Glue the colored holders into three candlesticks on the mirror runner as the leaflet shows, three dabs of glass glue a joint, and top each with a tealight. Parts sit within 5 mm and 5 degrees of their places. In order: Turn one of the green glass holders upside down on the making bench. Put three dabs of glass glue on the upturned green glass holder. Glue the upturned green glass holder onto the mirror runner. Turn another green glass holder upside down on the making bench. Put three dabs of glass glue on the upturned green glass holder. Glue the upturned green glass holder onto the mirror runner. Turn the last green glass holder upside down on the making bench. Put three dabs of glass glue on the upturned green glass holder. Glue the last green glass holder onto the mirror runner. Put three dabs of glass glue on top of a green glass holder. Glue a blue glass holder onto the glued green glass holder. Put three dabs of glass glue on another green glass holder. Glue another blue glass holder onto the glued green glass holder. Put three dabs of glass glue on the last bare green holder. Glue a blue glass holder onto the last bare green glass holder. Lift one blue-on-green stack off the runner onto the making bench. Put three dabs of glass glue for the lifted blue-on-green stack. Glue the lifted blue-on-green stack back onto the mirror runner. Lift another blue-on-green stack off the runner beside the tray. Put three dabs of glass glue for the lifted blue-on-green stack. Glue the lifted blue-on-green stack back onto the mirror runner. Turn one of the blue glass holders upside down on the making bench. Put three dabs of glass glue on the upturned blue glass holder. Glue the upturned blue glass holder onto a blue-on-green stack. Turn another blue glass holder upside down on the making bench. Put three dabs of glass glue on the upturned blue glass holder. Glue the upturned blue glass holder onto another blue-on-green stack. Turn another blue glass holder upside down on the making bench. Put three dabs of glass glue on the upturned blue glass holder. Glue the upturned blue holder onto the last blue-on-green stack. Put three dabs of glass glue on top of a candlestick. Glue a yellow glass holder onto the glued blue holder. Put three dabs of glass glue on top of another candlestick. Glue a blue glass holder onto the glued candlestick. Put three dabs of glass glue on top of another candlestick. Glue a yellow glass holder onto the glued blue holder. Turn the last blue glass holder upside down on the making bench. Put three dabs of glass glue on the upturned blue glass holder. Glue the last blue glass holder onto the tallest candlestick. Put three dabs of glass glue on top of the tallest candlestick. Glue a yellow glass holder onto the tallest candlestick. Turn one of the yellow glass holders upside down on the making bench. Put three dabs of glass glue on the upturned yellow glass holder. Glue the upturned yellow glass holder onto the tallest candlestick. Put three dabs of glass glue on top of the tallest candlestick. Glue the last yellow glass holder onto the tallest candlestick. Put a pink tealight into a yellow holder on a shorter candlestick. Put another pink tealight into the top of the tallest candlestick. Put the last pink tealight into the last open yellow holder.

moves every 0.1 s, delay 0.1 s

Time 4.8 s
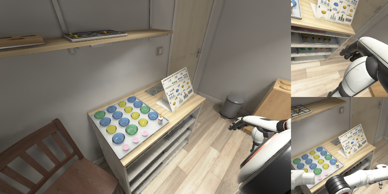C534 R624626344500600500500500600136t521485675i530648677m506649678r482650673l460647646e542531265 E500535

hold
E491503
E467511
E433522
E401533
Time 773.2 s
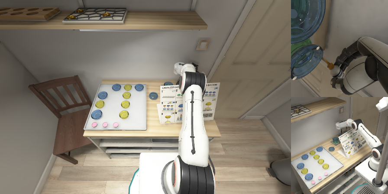C549 R624673465593534490498532595027t521541677i533589678m509590678r486560583l470558575e553588351 E500550

Rt501513497l500501498
Rr500501498
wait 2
R499499498
R498500498
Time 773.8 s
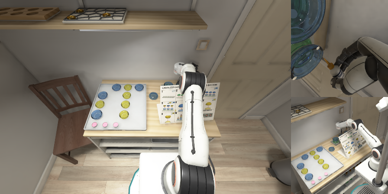C549 R624673465593534490498532595027t522541677i533589678m509589677r486561580l469559573e553588351 E500550

R497500498
R498501498
hold
R500499499
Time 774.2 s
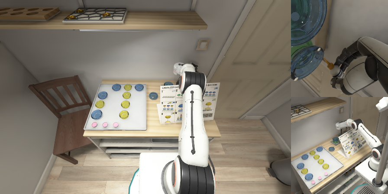C549 R623673465594534491498532595027t522541677i533589678m509589677r486561580l469559573e552588351 E500550

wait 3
R500499499
R501500499
hold
R500499499
hold
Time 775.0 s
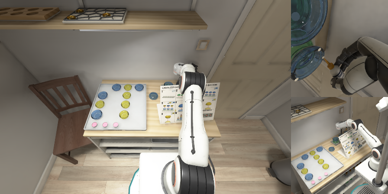C549 R624674465593534490498532595027t522541677i533589678m509589677r486561580l469559573e552588351 E500550

hold
R500499499
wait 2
R500495499t500511498i499495499m500495498l500500499
R499491499t500509498i499496499
R499486499t500508498m500496499
R498481499l501500500
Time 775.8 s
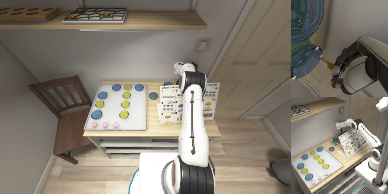C549 R623672465593534491498532595027t522541677i533589678m509590677r486561579l468559572e552587350 E500550

R493478498498500500500t500507498i500497499l501500501
R485479495496501501500m500496499r500500501
R474485491494501503500t500507499l501500502
R463492488492501504500m500497499r500499502l501499502
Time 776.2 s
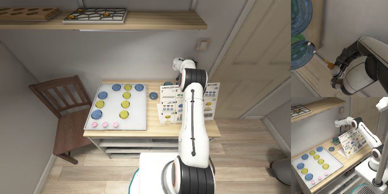C549 R619663464593535489498536593028t521540677i533589678m509590678r486561580l469559573e550582349 E500550

R455496485490501505500
R449499482488501506500
R449500481488500506500t500506499r500500501l501500501
R450501481488499506500
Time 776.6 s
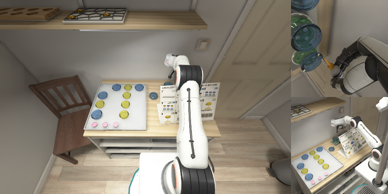C549 R599663457590539484494550587028t521540677i533589678m509590678r486560582l469558574e543576347 E500550

R450501481487498505500
R450502481487497505500
R448504480486496505500
R449504478486495505500
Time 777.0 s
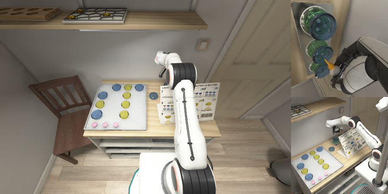C549 R577664450589542481486564576028t521540677i533589678m509590678r486560583l470558575e535572344 E500550

R449503477486494504500
R450503477486493503500
R450504475486492503500
R453503474486491502500
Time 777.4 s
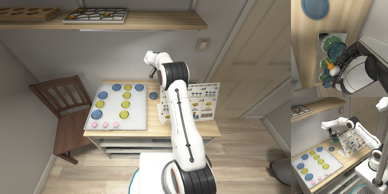C549 R555665441589543483475577559028t521540677i533589678m509590678r486560583l470558575e527570342 E500550

R456502474486491501500
R458503472486490500500
R461504472486489500500
R463503471486489499500
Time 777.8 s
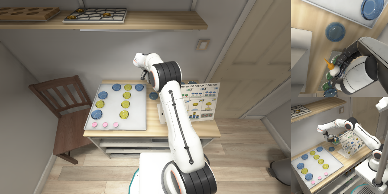C549 R536667430591540489466586537028t521540677i533589678m509590678r486560583l470558575e519568339 E500550

R466502472487489498500
R469501473488489497500
R472502474488489496500i500498500l500500501
R475503474488488495500
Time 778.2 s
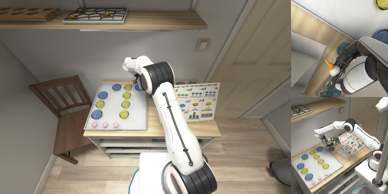C549 R521668419594535499465593514028t521540677i533589678m509590678r486560583l469558575e511567336 E500550

R477503474489488495500
R478501475490488495500r500499500
R480500476490489494500
R482500476490488494500
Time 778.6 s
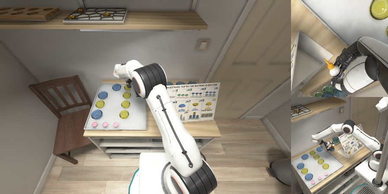C549 R511668409595529513472596492028t521540677i534589678m509590678r486560583l469558576e504566332 E500550

R484500477490488494500
R485500476490488493500
R486500478491488493500
R487499479491487492500
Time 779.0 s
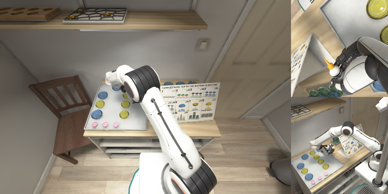C549 R503669400594522527485595474028t521540677i534589678m509590678r486559583l469558576e498565327 E500550

R488498480492487492500
R489499481492487492500
R490499482492488492500
R490500482492488492500
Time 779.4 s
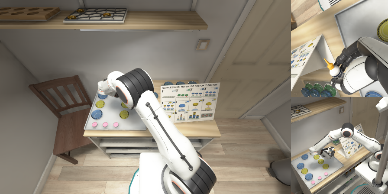C549 R498668393588516544503592461028t521540677i534589678m509590678r486559583l469558576e493565322 E500550

R490500483492487492500
R491499484493487492500
R492499484493487491500
R492500484493488491500
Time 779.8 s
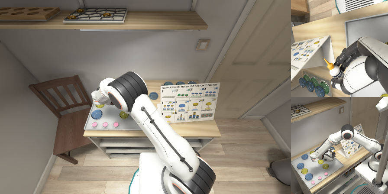C549 R493668387579511560523585453028t521540677i534589678m509590678r486559583l469558576e488564317 E500550

R493500485493488491500
R493500486493488491500
R494500486492488491500
R495500486492488491500
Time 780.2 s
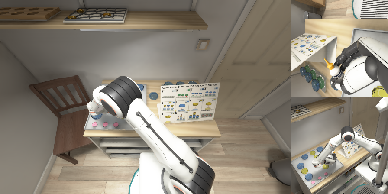C549 R488668382568509573544575450028t521540677i534589678m509590678r486559583l469558576e483564312 E500550

R495500485493488491500
R495501485493488491500
R496501486492488491500
R496502486491488491500
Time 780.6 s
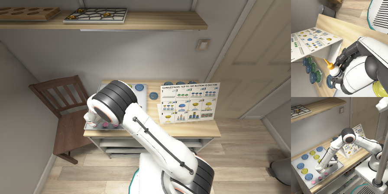C549 R485669376554510584563561452028t521540677i534589678m509590678r486559583l469558576e480564307 E500550

R496503486492489491500
R497503486492489491500
R499503486491489491500
R500504486491489490500
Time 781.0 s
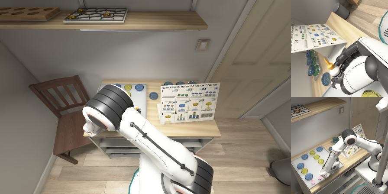C549 R482671371540515591578546458028t521540677i534589678m509590678r486559583l469558576e478563302 E500550

R501505485490490490500
R501505485490491490500
R502505485490490490500t501506498i499497499
R504506485490491490500
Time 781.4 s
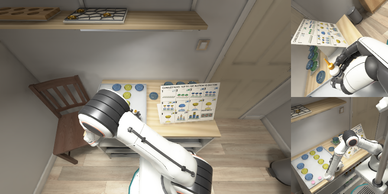C549 R482674364528524593590527466028t521540677i534589678m509590678r486559583l469558576e476562297 E500550

R507506485489491490500
R508506486489492491500
R508507486490493491500
R507508488492494492500
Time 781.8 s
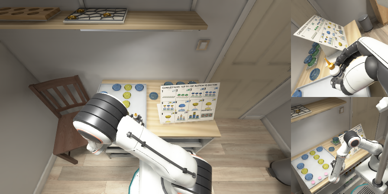C549 R484677358519536591597508476028t522540677i533589678m509590678r486559583l469558576e475561293 E500550

R505511492494496494500
R504514495496498497500
R503517498498499499500
R502516500
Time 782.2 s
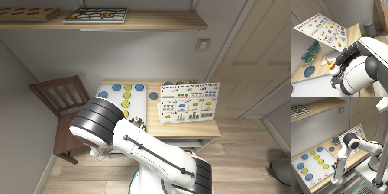C549 R485683355517541589598499482028t522540677i533589678m509590678r486559583l469558576e473563291 E500550

R501515501
R501513501
R501509500
R501504500
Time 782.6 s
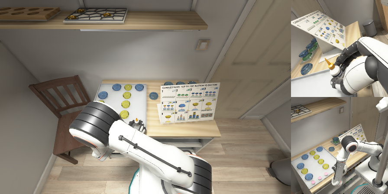C549 R485690355517541589598499482028t522540677i533589678m509590678r486559583l469558576e469568292 E500550

R501501500
hold
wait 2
R501499499500499500500
hold
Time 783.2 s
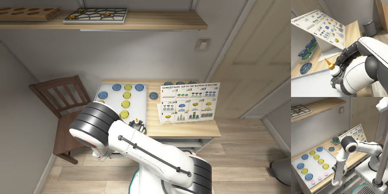C549 R485691355517542589598499482028t522540677i533589678m509590678r486559583l469558576e469569293 E500550

R500500500
hold
R500501500
R501502499
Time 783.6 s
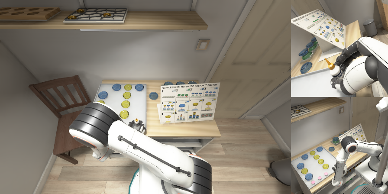C549 R485691355516542589598499483028t522540677i533589678m509590678r486559583l469558576e468570292 E500550

R501502499
hold
R501499500
hold
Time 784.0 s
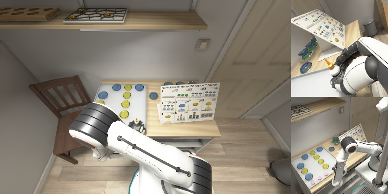C549 R485691355516542589598499483028t522540677i533589678m509590678r486559583l469558576e468570292 E500550

hold
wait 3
Rt500504499i500498499m500498499
Rt500501500i500499500m500499500
Rt500499500i500501500m500501500
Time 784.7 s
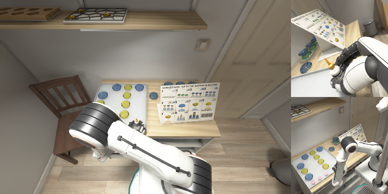C549 R485691355516542589598499483028t522540677i533589678m509590678r486559583l469558576e468570292 E500550

Rt500499500i500502500m500502500
Rt500498500i500502500m500502500
Rt500498500i500503500m500503500
Rt500494500i500507500m500507500r500499502l500499502
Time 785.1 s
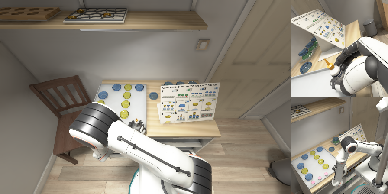C549 R485691355516542589598499483032t522538677i533591678m509592678r486559583l469558576e468570292 E500550

Rt500490500i500512500m500512500r500497504
Rt500486500i500515500m500515500r500497505l500500504
Rt500491500i500511500r500498504l500501504
Rr500500503l500500502
